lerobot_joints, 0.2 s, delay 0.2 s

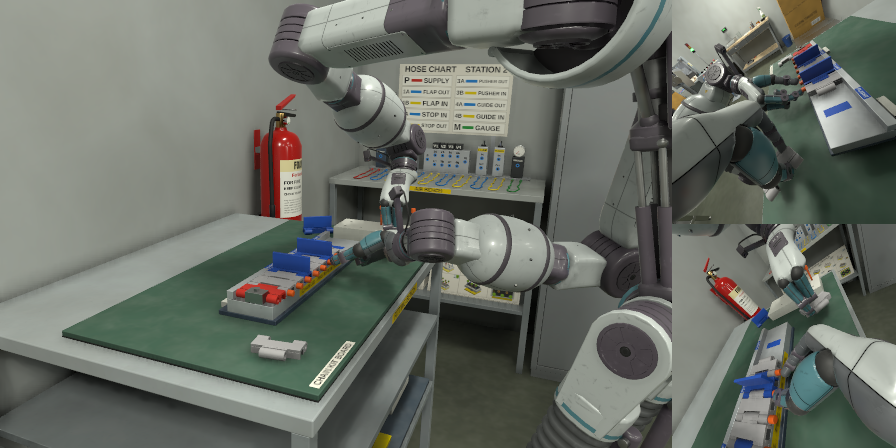R joints 20 7 -70 110 -47 -87 155, 473 200 62, 72 55 -42, 50 -83 -24, 12, tips 22 35 153, 23 81 155, 9 55 93. L joints 97 13 -117 91 105 -94 -150, 527 12 67, 0 0 -100, 70 -72 0, 9, tips 21 -38 153, 23 -79 154, 9 -56 79. Torso joints 552. Base. Camera -385 861 424, 78 -58 -25, -59 -80 2
{"right_j1.pos": 20.4, "right_j2.pos": 7.2, "right_j3.pos": -69.7, "right_j4.pos": 110.0, "right_j5.pos": -46.9, "right_j6.pos": -86.7, "right_j7.pos": 155.3, "right_grip.pos": 10, "right_thumb_x.pos": 21.9, "right_thumb_y.pos": 35.4, "right_thumb_z.pos": 152.6, "right_index_x.pos": 23.0, "right_index_y.pos": 80.8, "right_index_z.pos": 154.6, "right_middle_x.pos": 8.6, "right_middle_y.pos": 54.5, "right_middle_z.pos": 92.6, "left_j1.pos": 96.9, "left_j2.pos": 13.4, "left_j3.pos": -117.0, "left_j4.pos": 91.1, "left_j5.pos": 105.0, "left_j6.pos": -94.0, "left_j7.pos": -150.4, "left_grip.pos": 8, "left_thumb_x.pos": 21.4, "left_thumb_y.pos": -38.1, "left_thumb_z.pos": 152.9, "left_index_x.pos": 23.2, "left_index_y.pos": -79.4, "left_index_z.pos": 154.3, "left_middle_x.pos": 9.0, "left_middle_y.pos": -55.7, "left_middle_z.pos": 79.1, "t1.pos": 551.8, "forward.pos": 0.0, "left.pos": 0.0, "turn_left.pos": 0.0}

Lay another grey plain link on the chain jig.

{"right_j1.pos": 19.2, "right_j2.pos": 8.7, "right_j3.pos": -70.1, "right_j4.pos": 112.3, "right_j5.pos": -47.5, "right_j6.pos": -86.8, "right_j7.pos": 155.0, "right_grip.pos": 10, "right_thumb_x.pos": 20.9, "right_thumb_y.pos": 35.4, "right_thumb_z.pos": 153.5, "right_index_x.pos": 23.1, "right_index_y.pos": 80.5, "right_index_z.pos": 155.6, "right_middle_x.pos": 8.6, "right_middle_y.pos": 54.5, "right_middle_z.pos": 92.7, "left_j1.pos": 98.0, "left_j2.pos": 18.3, "left_j3.pos": -115.0, "left_j4.pos": 90.3, "left_j5.pos": 110.2, "left_j6.pos": -93.5, "left_j7.pos": -144.6, "left_grip.pos": 0, "left_thumb_x.pos": 21.5, "left_thumb_y.pos": -41.6, "left_thumb_z.pos": 151.9, "left_index_x.pos": 23.3, "left_index_y.pos": -76.1, "left_index_z.pos": 154.3, "left_middle_x.pos": 9.0, "left_middle_y.pos": -54.7, "left_middle_z.pos": 83.1, "t1.pos": 551.9, "forward.pos": 0.2, "left.pos": 0.1, "turn_left.pos": 0.0}
